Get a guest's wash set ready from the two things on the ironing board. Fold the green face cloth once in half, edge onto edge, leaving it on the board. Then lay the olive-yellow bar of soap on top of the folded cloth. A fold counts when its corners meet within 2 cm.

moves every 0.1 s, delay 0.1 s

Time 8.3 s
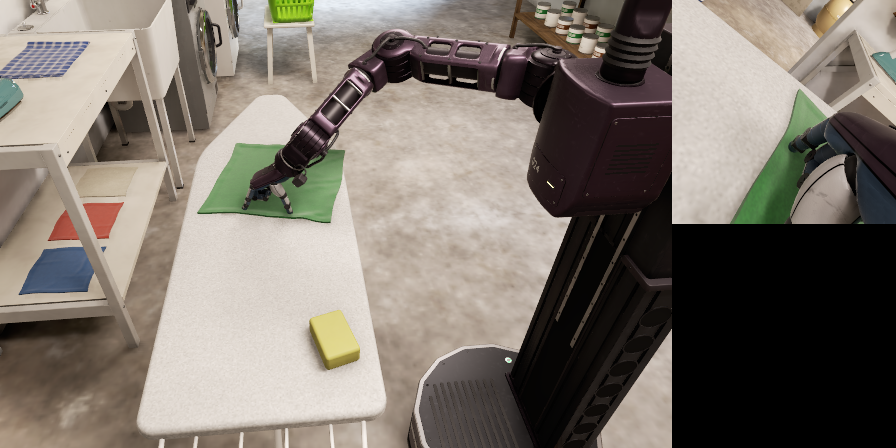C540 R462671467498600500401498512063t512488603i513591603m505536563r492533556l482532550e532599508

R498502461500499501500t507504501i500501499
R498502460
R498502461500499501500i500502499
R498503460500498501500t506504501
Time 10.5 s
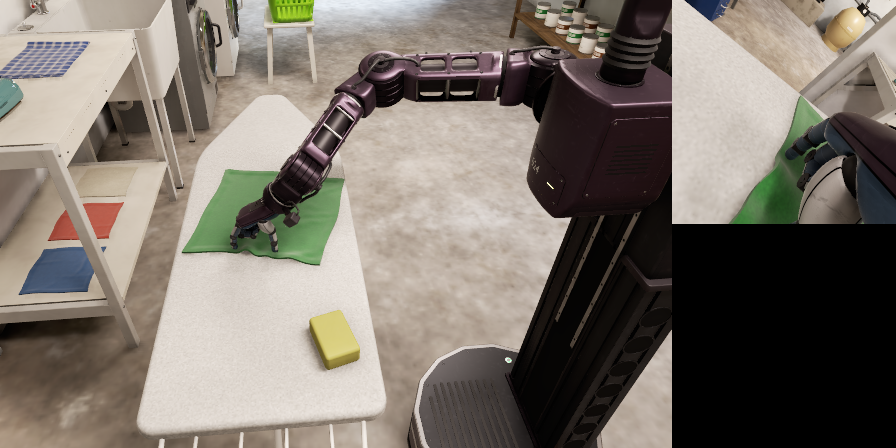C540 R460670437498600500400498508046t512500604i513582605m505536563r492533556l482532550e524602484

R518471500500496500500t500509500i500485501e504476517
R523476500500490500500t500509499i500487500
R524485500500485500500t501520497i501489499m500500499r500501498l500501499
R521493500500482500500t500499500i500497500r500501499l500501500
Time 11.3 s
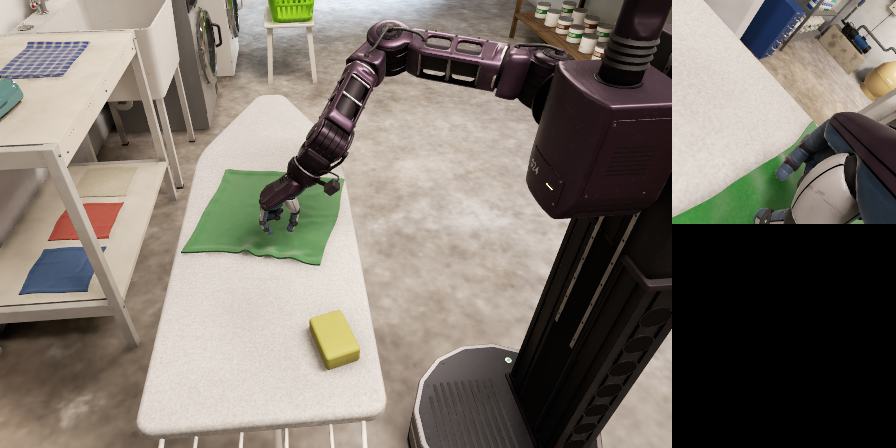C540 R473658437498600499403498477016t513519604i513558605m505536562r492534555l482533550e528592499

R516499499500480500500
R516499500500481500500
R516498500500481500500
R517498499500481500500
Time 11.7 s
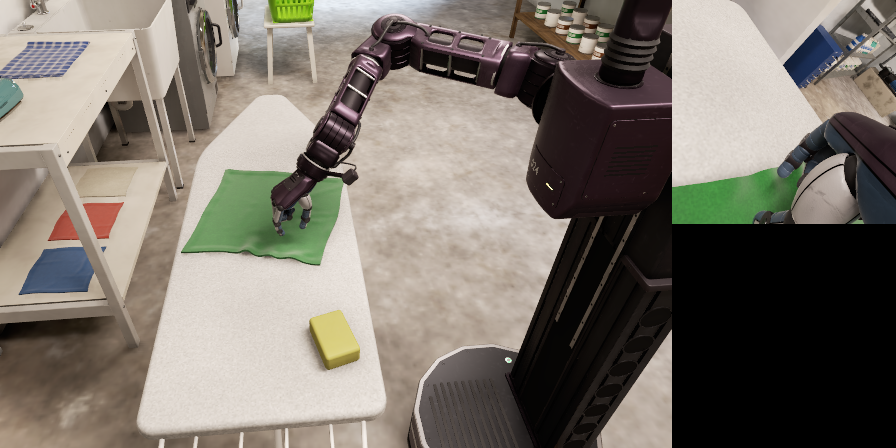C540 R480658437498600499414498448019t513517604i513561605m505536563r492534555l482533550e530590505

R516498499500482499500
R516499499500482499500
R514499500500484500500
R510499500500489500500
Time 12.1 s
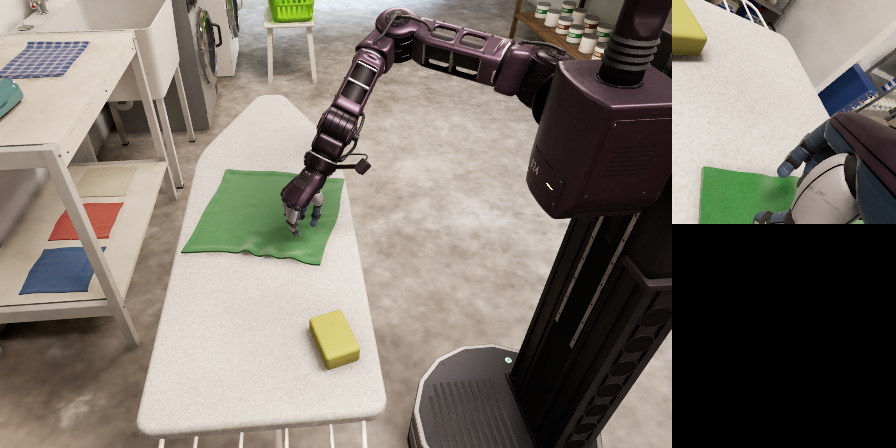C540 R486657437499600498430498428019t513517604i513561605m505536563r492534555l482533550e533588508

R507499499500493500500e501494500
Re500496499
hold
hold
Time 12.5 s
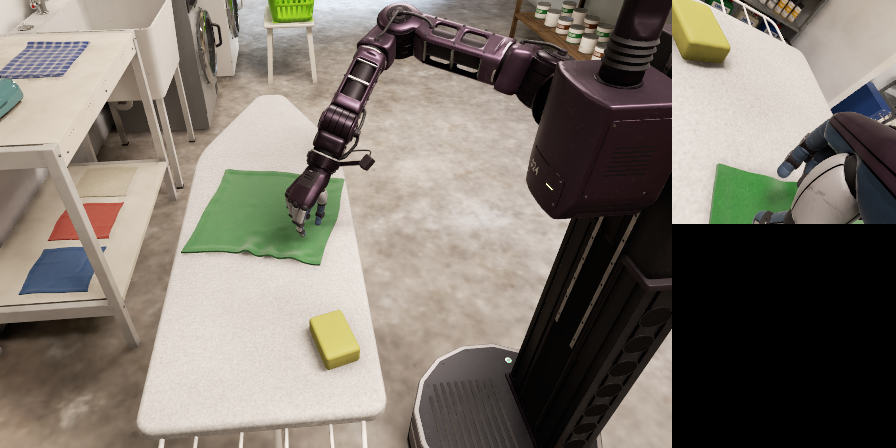C540 R488657437498600498437497422019t513517604i513561605m505536563r492534555l482533550e533587509

hold
hold
hold
R502500500501500500500
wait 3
R502507495
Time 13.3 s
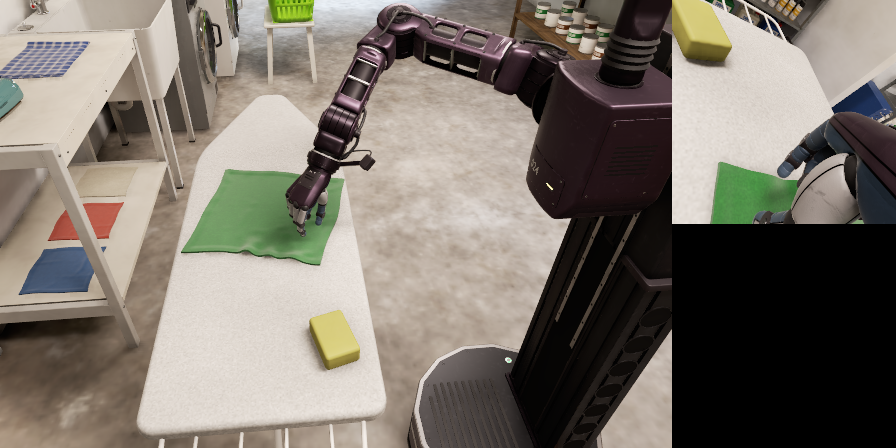C540 R488657437499600499437498422019t513517604i513561605m505536563r492534555l482533550e533587509

R503514490
R503519487499501500500
R503521487
R503521491
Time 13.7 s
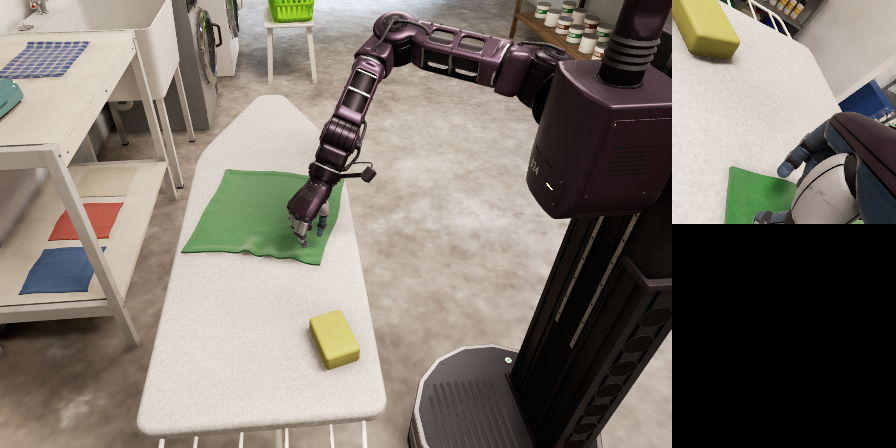C540 R489663434499600498436498423019t513517604i513561605m505536563r492534555l482533550e532590507

R502518495
R501514498500500501500
R501511498
R501506499
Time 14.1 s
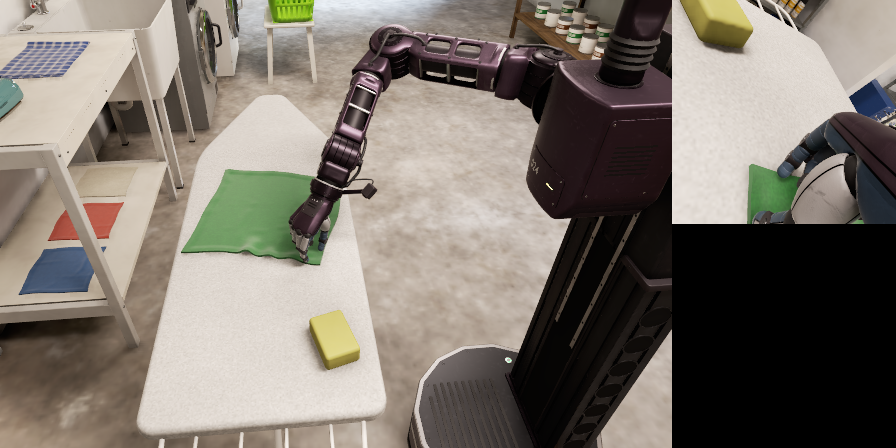C540 R489669432499600498436497423019t513517604i513561605m505536563r492534555l482533550e530596505

hold
hold
R500503500t501505500i500496500
R500502501
R499502502i500496500
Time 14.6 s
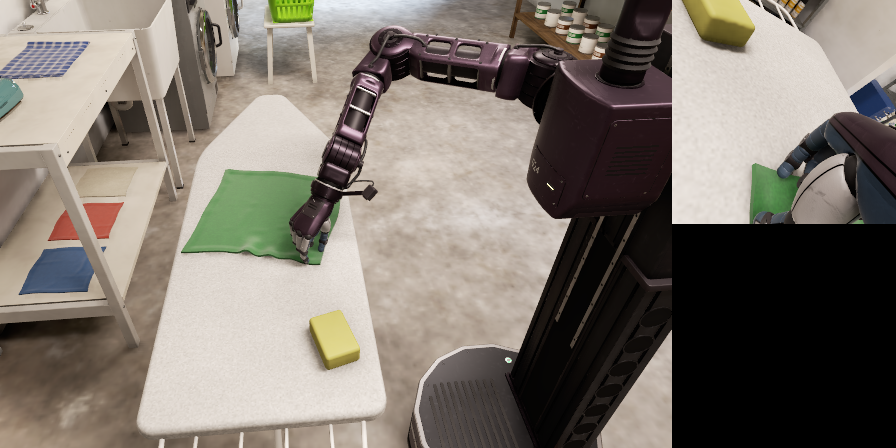C540 R490670432498600498436497423019t512517604i513561605m505536563r492534555l482533550e530597505

R499502503t500505500i500495500
R499502503
R499502503t499505500i500495500
R498502503t498505500i500495500
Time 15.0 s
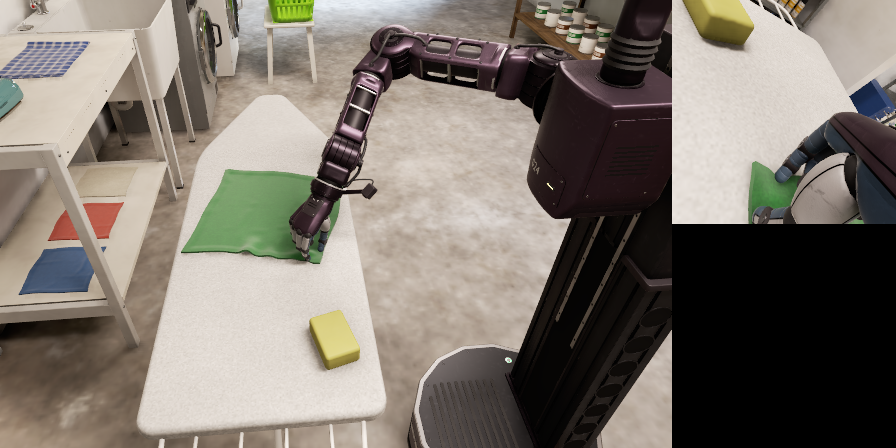C540 R489670433498600498436497423013t514520605i513556605m505536563r492534555l482533550e531596505

R498503503t498505500i500495500
R498503503t498505500i501494500
R498503503t498506500i501494500
R498503503t498506500i501494500
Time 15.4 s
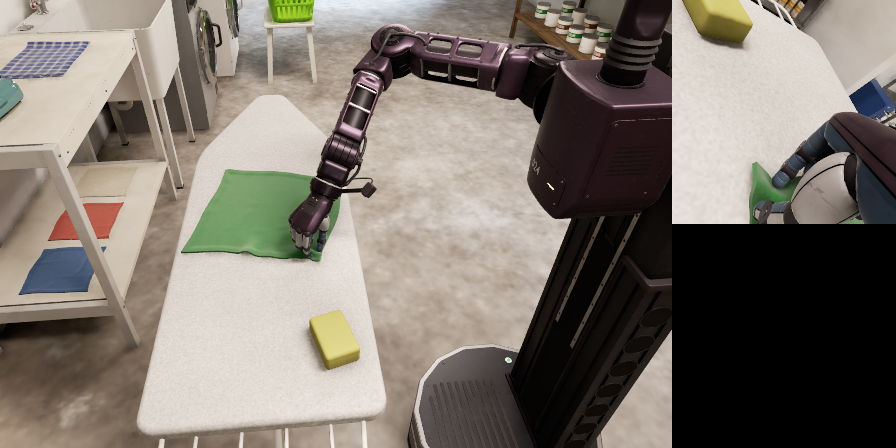C540 R489670434498600498436497423008t515523605i513551606m505536563r492534555l482533550e531596506

R498503503t497507499i500493499
Rt497508499i501493499
R498502502t497506499i501494498
R500498504t497502499i501494498
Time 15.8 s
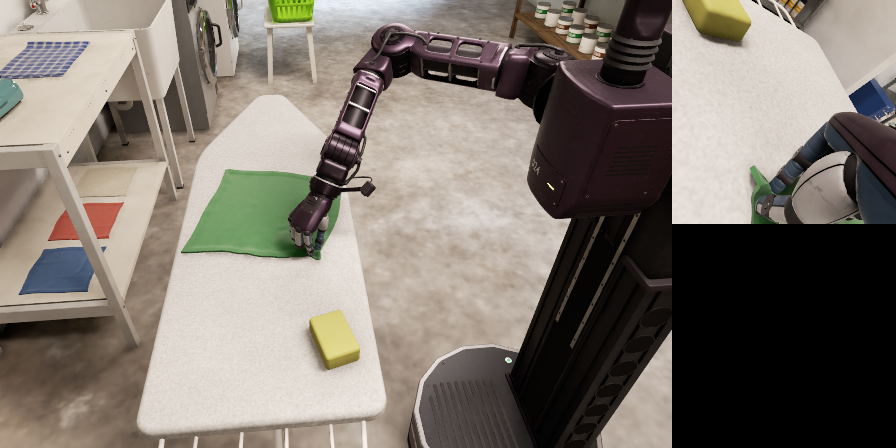C540 R489670435498600498436497423000t516528605i514545606m505536563r492534555l482533550e531596506

R501493508t498511497i502490497m500500499
R504486515t501528487i505474486m500500498r500500498l501500498
R506481520t504541474i509462471m500500497
R507481521t505545469i510459465r500500498l501500498
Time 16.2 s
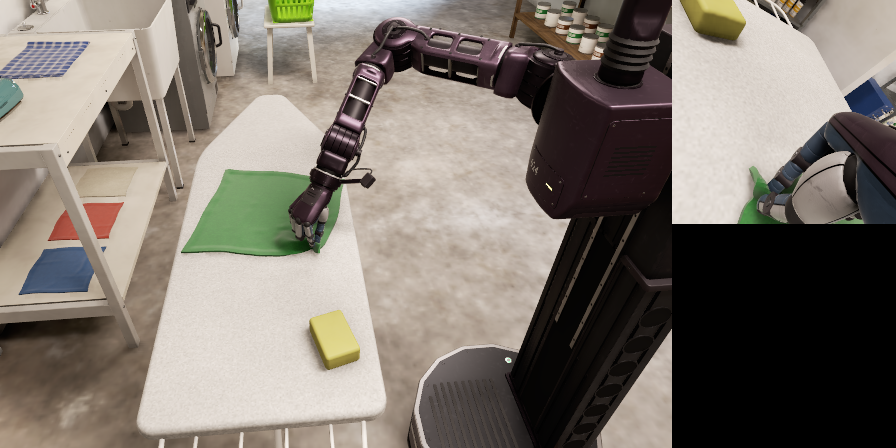C540 R489666439498600498436497423000t515529605i514543605m505536561r492534554l482533549e533594509

R506485516m501500497r500500498l500500498e511485514
R503491509r500500498e506490507
Rt506544469m500500497r500500498l500500498
R501499499r500500498
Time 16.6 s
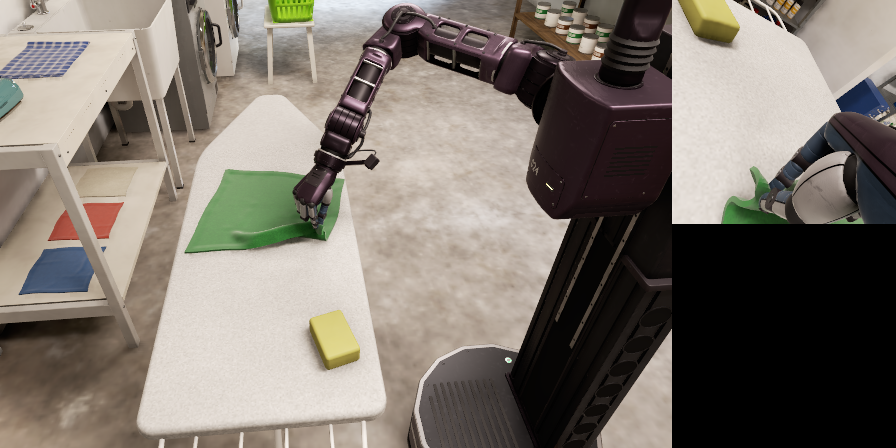C540 R491661445498600498436497423000t515530605i514543605m506536558r492534552l482533547e537589515

Ri511458464m500500497r500500498l500501498
Rr500500498
R501499500m500500498r500501498l500501498
R503492506500502500500m500501498r500501498
R506483514500504500500l500501498
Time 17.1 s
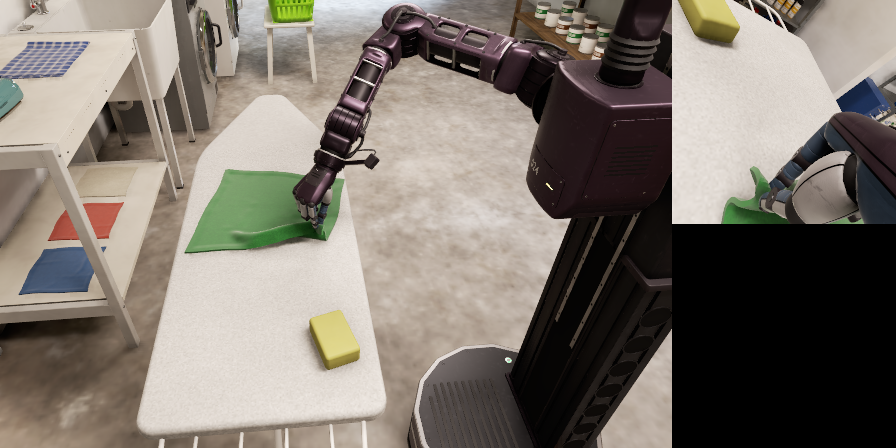C540 R491661445498600498436497423000t515531605i514544606m505536555r492534549l482534544e537588515

R509473525500507500500r500501499
R511468535501510499500
R513475543501512499500i511458464
R515488547501513499500r500501499
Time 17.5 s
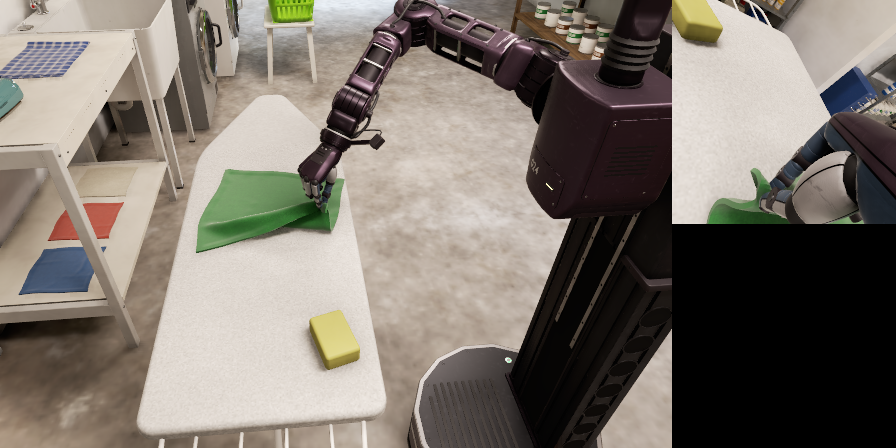C540 R493652455498600498429497429000t514531605i514544606m505537553r492535547l482535543e545584524

R514506546501512499500
R512520542501511498500
R509529538501510499500
R508530535501508499500
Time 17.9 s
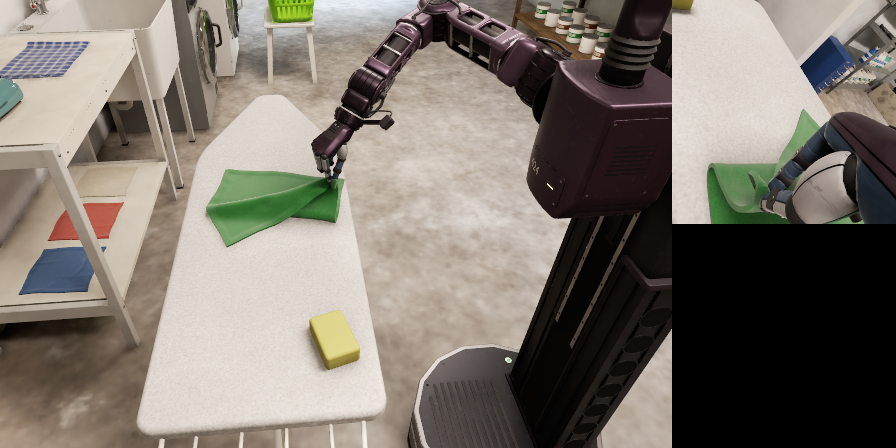C540 R498651471499600499420498441000t514531605i514544606m505537553r492536547l482535542e559588536

R507527531501506499500
R506522526
R504518520e513513507
R503514515
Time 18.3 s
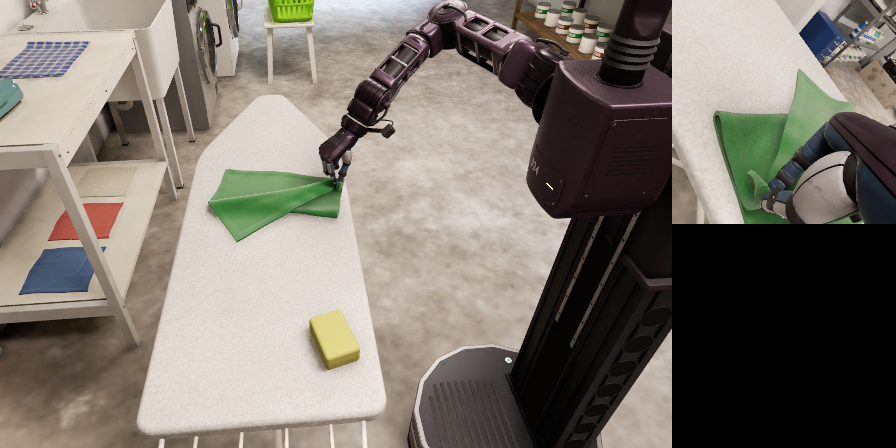C540 R501663487500600500414500449000t514531605i514544605m505537553r492536547l482535542e566594541

R502508509
hold
hold
hold
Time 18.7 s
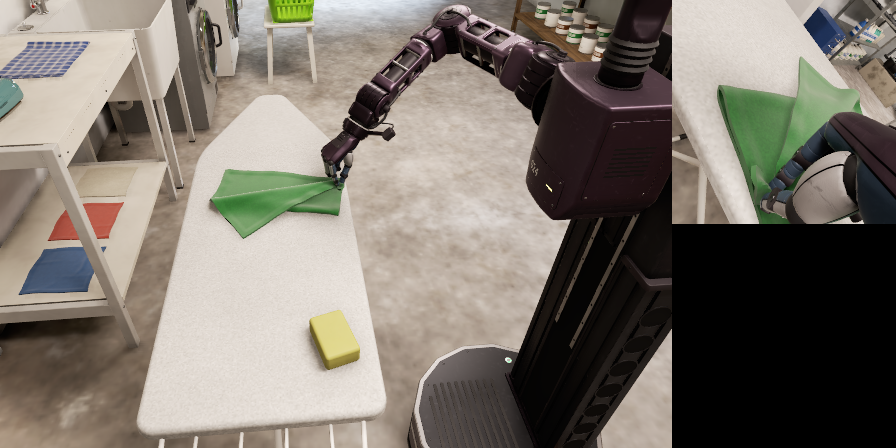C540 R502667491500600500414500449000t514531605i514544605m505537553r492536547l482535542e569597542

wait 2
R499500499
hold
Ri511457465
hold
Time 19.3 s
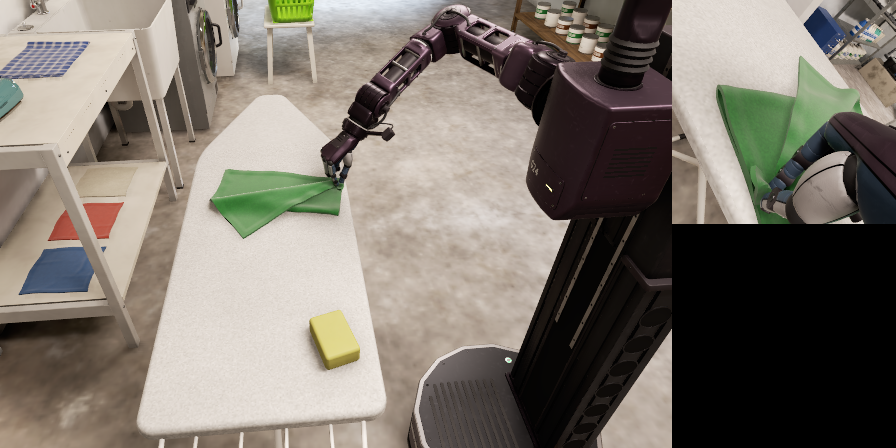C540 R502668491500600500414500449000t514531605i514544605m505537553r492536547l482535542e569597542

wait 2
R501498499t506539474i510460470r499500501l500499501
R501497499t502521489i504478487m500499504r499500503l500500502
R500496499t499495499i500504498m500500505r500499505l501499504
R500494499t499486500i499518500m500498507l501498504
R500487499t499485500i498520500m500500505r500499503l500499503
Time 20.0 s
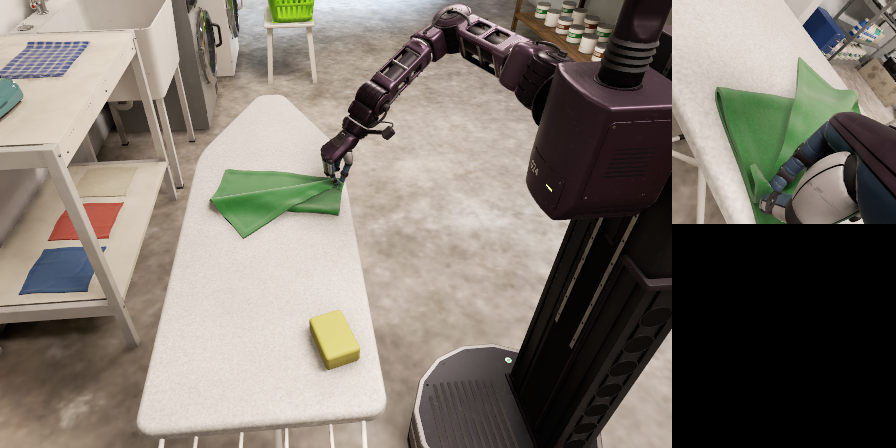C540 R502666491500600500414500449000t514529604i514546604m505537557r491535550l482534545e569596542

R498480497500501501500m500500504
R488477489500503500500t500496500i500504500r500500502l500500501
R477479481500506500500i500499500l500500501
R471486477500511500500t500501500i500498500r500500502l500500501
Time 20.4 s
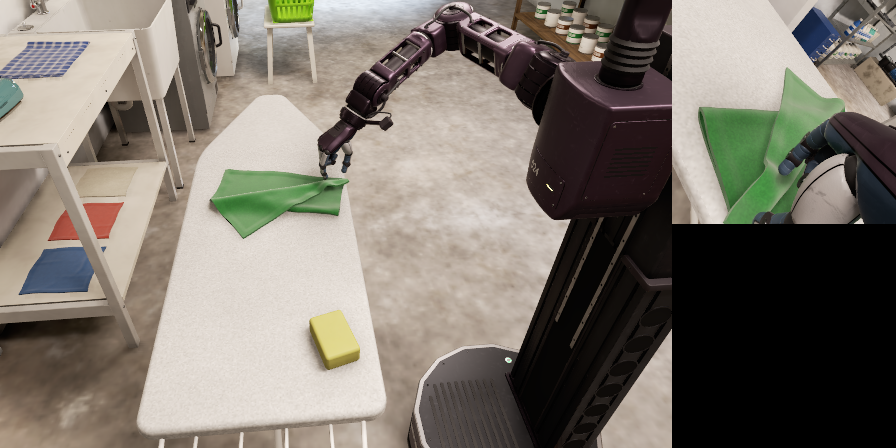C540 R499659489500600500412500452021t513516604i513563605m505536562r491535553l482534548e569595542

R471494477500516501500l500500501
R474499478500519501500
R474499479500520501500r500499501l501500501
R474499479500520501500
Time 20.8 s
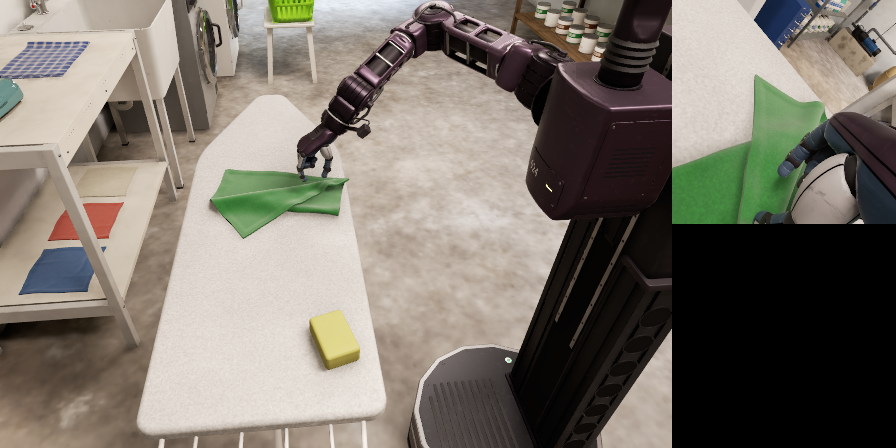C540 R487657480500600500404500472020t513517604i513562605m505536562r491535555l481533549e556592534

R474500479500519501500
R474500479500519501500l500499501
R475499480500520501500
R475499479500520501500
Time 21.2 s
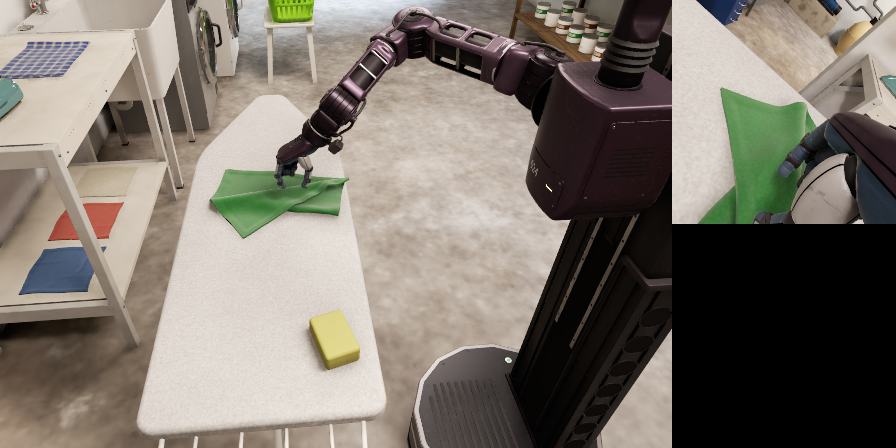C540 R476657472499600500400499499020t513517604i513562605m505536562r492534555l482533550e543592523

R475499479501519501500
R474499479501519501500
R475499480500519501500
R476499481500519501500
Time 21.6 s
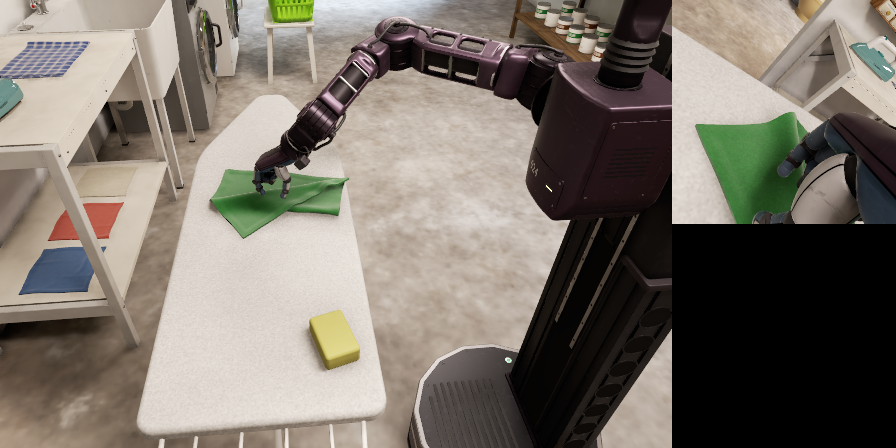C540 R465657464499600500404499527020t513517604i513562605m505536562r492534555l482533550e533593509

R478499482500517501500
R483499485500514501500
R489499489500509501500
R495499495501505500500
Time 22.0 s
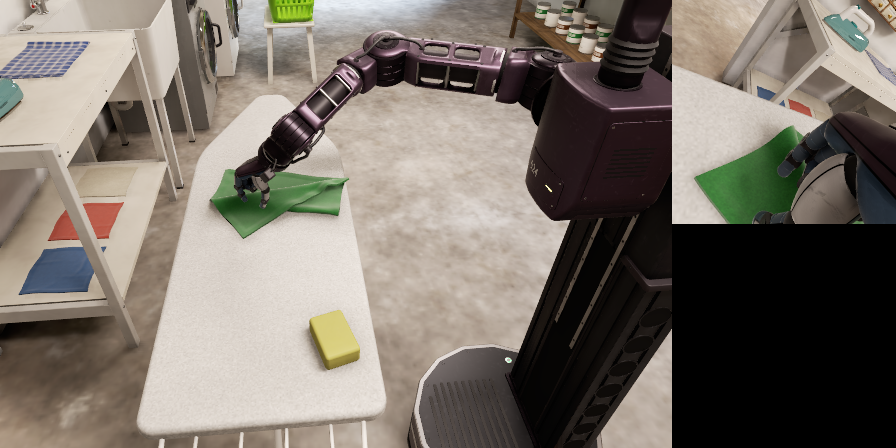C540 R457657457499600500412499548020t513517604i513562605m505536562r492534555l482533550e526595494

hold
hold
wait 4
R502499499
hold
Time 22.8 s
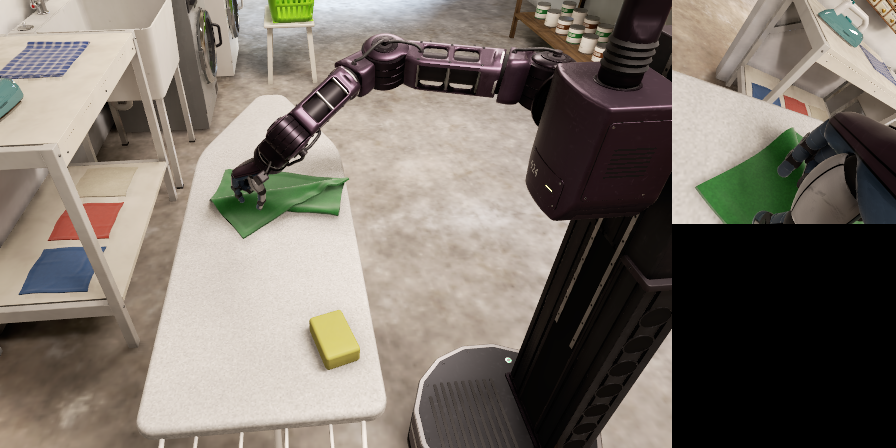C540 R456657457499600501413499550020t513517604i513562605m505536562r492534555l482533550e525595491

hold
hold
R497506496500500501500
R493513493
R490519491
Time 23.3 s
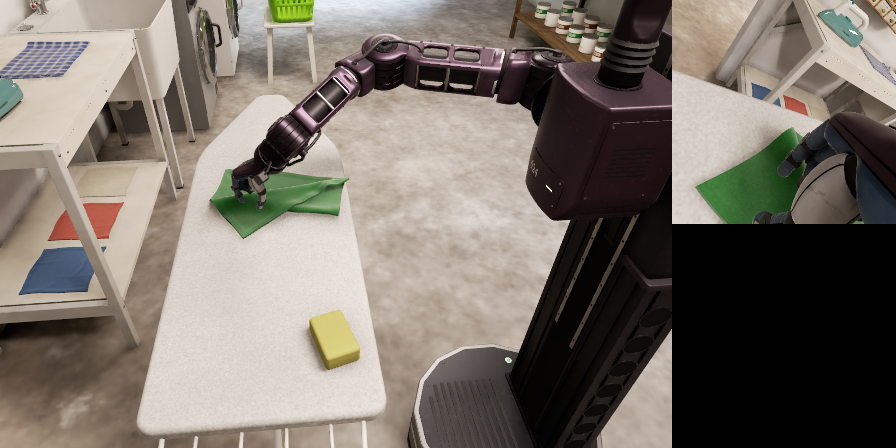C540 R456657457498600501413498550020t513517604i513562605m505536562r492534555l482533550e525596490

R489520491501499501500
R492520493
R497518496
R500515498
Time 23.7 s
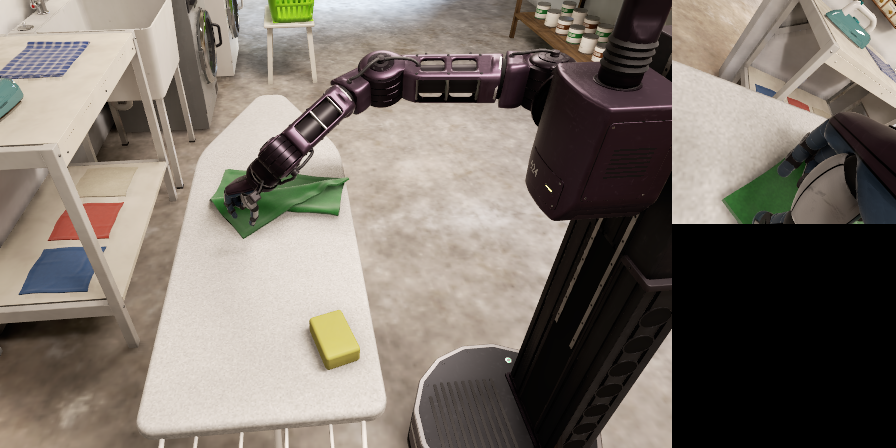C540 R451666453498600502413497549020t513517604i513562605m505536562r492534555l482533550e523602483

R501511499
R501505499
R501502499t500501500i500498500
Rt501510498i501490498m500500498r500500499l501500498
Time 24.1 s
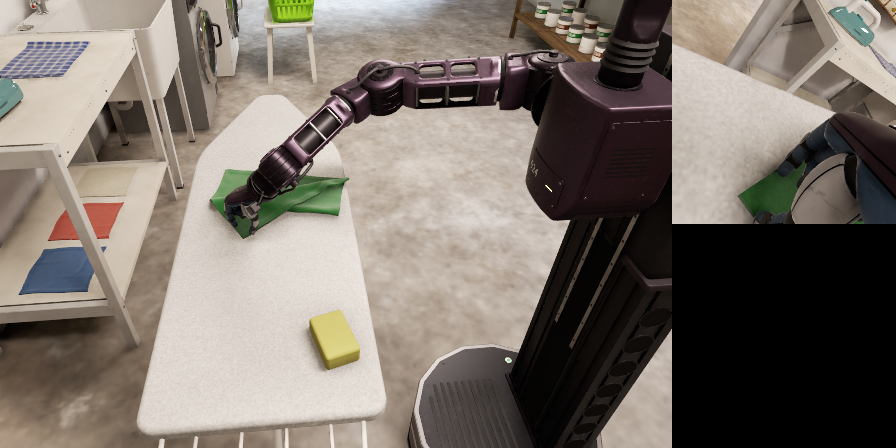C540 R451670453498600502413497549020t513517604i513562605m505536562r492534555l482533550e523605481

Rt501518496i502482496m500500497r500500497
Rt501519495i502482495l501500498
Rt501511497i501490497m500500497r500500498l501500498
Rt501505499r500500498l501500498
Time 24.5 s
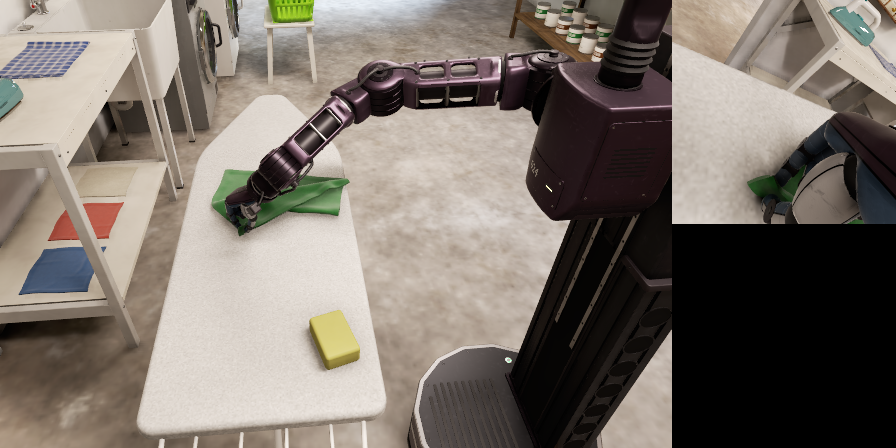C540 R451671453498600502413497549000t513531601i514548602m506536560r492534553l482533548e524605481

R501499500t502517493i503483492m500500497r500500498l500500498
R500500501t504531482i506470481r500500498l500500498
R500500502t505532480i507468479m500500497r500500498l500500498
R500500502t505533479i506468478r500500498
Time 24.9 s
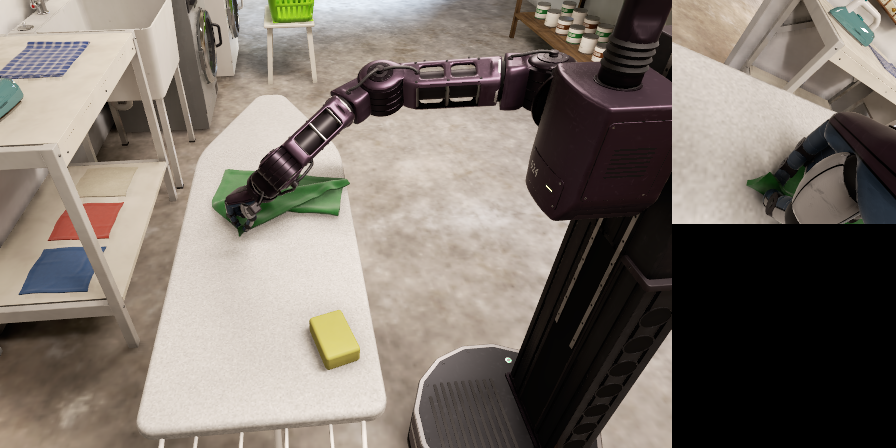C540 R451671453498600502413497549000t514533601i515547602m506536557r492534551l483533546e524605482

R500500502t505534478i507467477m500500498r500501498l500501499
R500500502t506534477i508466476m500501498l500501499
R500500502t506534477i508465475
R499500503t506534476r500501499l500501499
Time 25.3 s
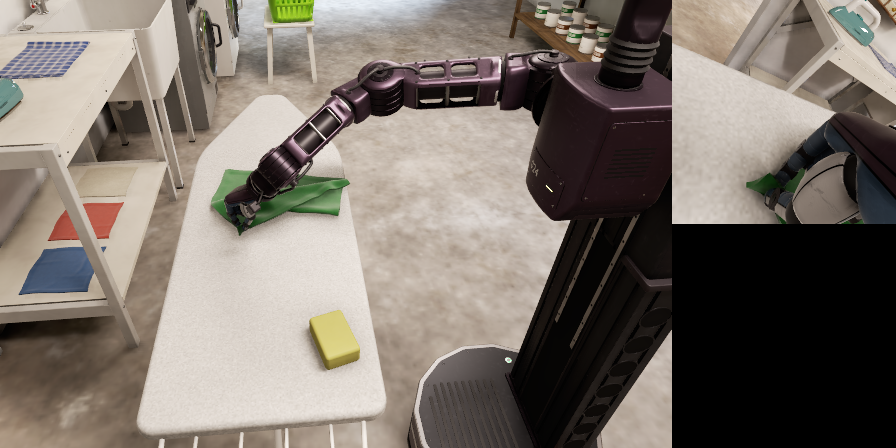C540 R451671454497600502413497549000t513534602i514547603m506537554r492534549l482533544e524605482

hold
R500500502t506534476r500501499
R500500502l500501499
R500500502r499501499
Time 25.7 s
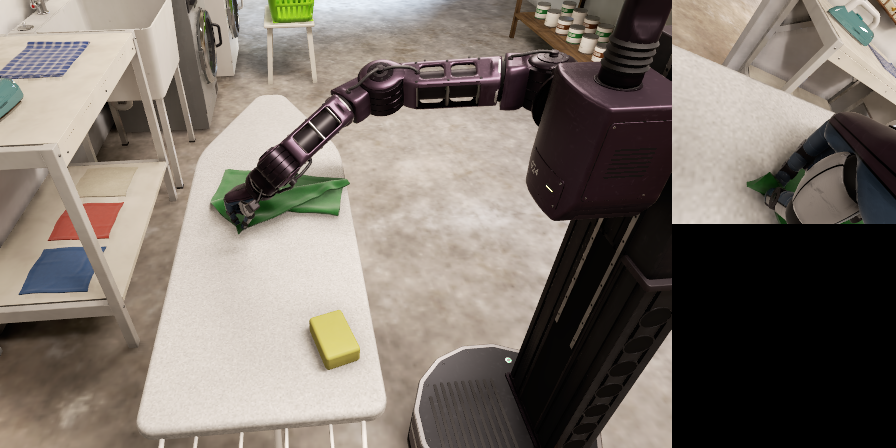C540 R450671455498600502413497549000t513534602i514548603m506538553r492535548l482534543e524605482

R500501502i509464474
hold
R500497503
R499492506
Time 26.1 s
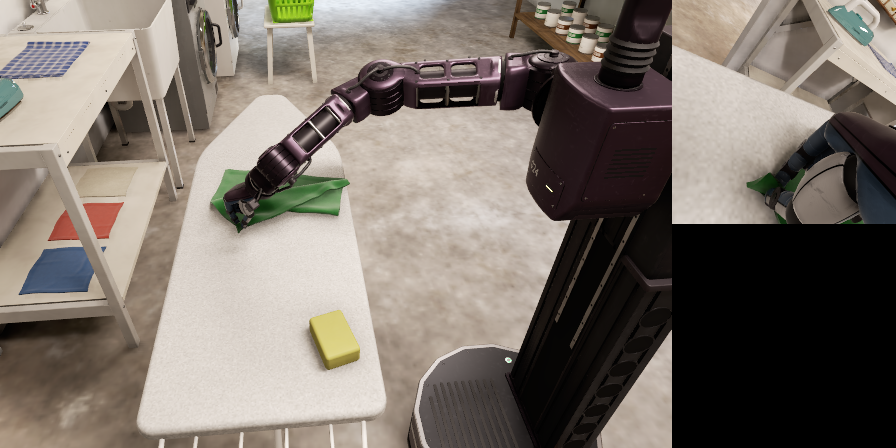C540 R450671456497600502413497549000t513534602i514548603m506538553r491536547l482535542e524605483

R497486512
R495481517t506534476
R495480519
R495483517
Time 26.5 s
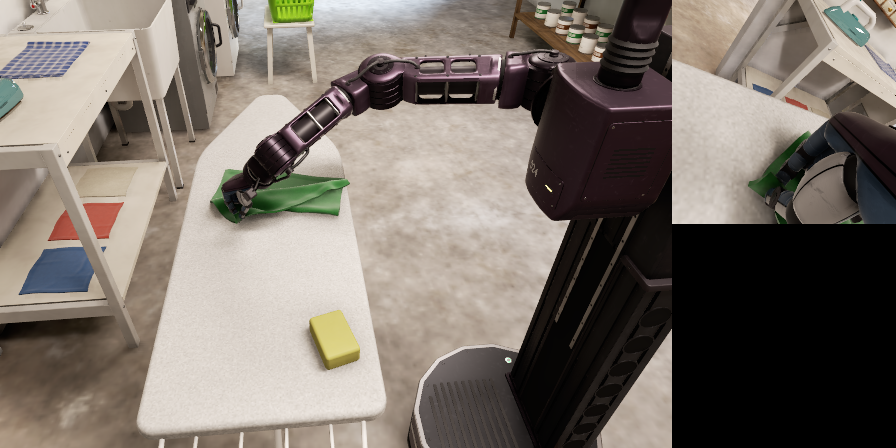C540 R448666461498600502413497549000t513535602i514548603m506538553r491536547l482535542e524603486

R497488512
hold
hold
hold
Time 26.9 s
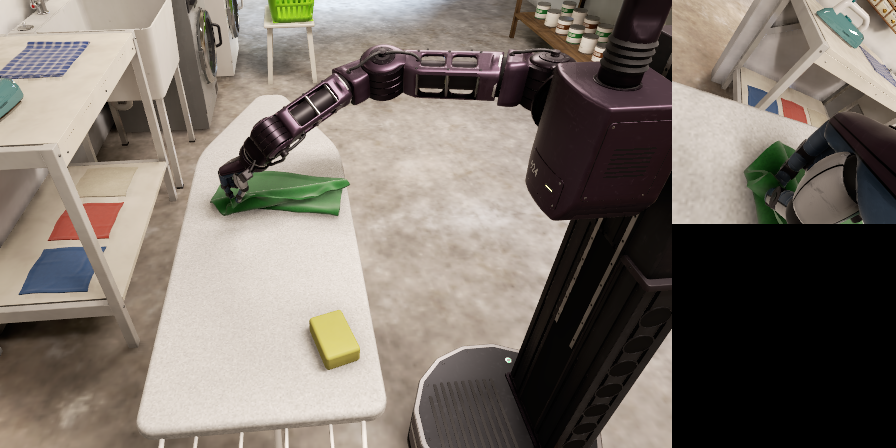C540 R447661466497600501413497549000t513535602i514548603m506538553r491536547l482535542e525600489

R504489501501500501500
R507479505501500503500
R507475515502500504500
R503481523503500505500
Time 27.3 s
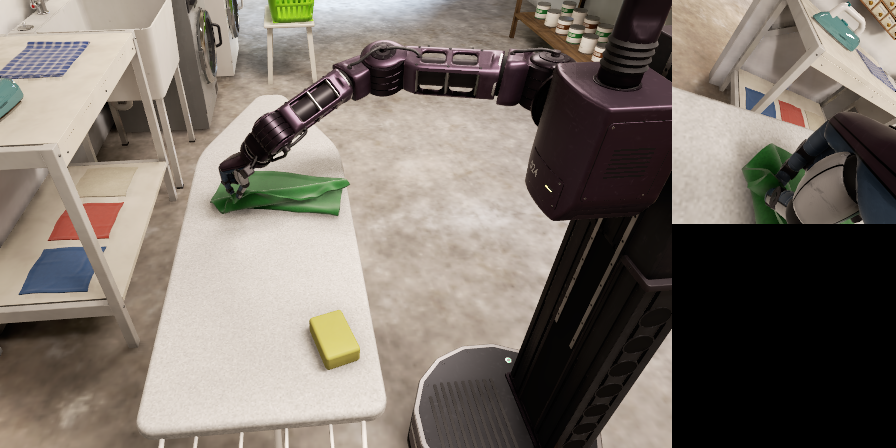C540 R447659467497600502413496549000t513535602i514548603m506538553r491536547l482535542e525598492

R495497528503500504500
R488514529502500504500t506534476
R485521530502501503500
R485519529502500503500
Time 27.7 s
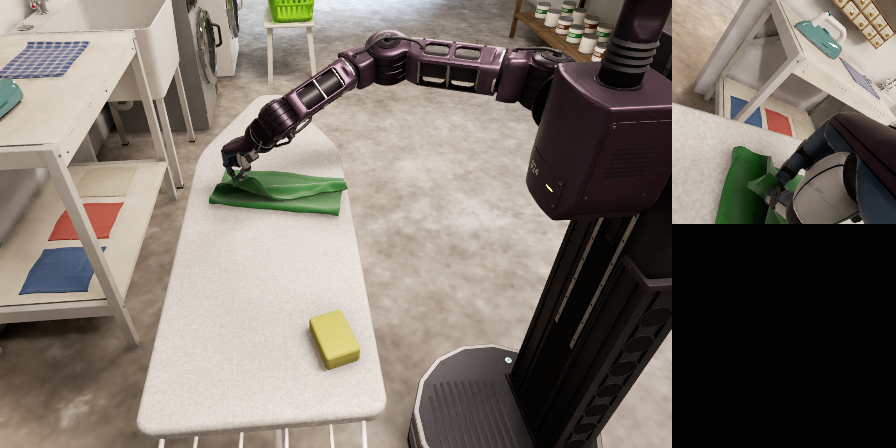C540 R446656478490599506414488549000t513535602i514548604m506538553r491536547l482535542e527597498

R486515528
R486513527501500502500
R486510525
R487510524501500502500t506534476
